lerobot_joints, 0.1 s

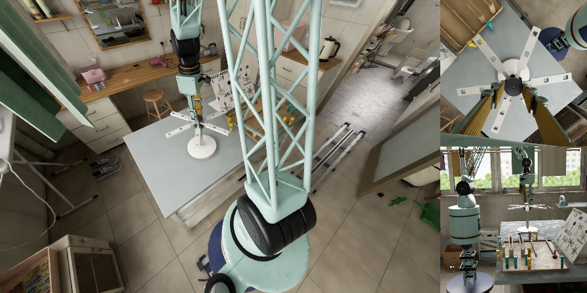R joints 13 23 125 0 33 129, 601 -127 1118, 0 0 -100, -63 78 0, 52. Torso joints 221. Base. Camera 38 163 1643, 48 -38 -79, -62 -78 0
{"j1.pos": 12.6, "j2.pos": 23.1, "j3.pos": 124.5, "j4.pos": 0.1, "j5.pos": 32.6, "j6.pos": 128.6, "grip.pos": 30, "t1.pos": 221.1, "forward.pos": 0.0, "left.pos": 0.0, "turn_left.pos": 0.0}

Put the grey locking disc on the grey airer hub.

{"j1.pos": 12.4, "j2.pos": 23.8, "j3.pos": 125.3, "j4.pos": -0.4, "j5.pos": 30.7, "j6.pos": 129.2, "grip.pos": 24, "t1.pos": 221.1, "forward.pos": 0.0, "left.pos": 0.1, "turn_left.pos": 0.0}
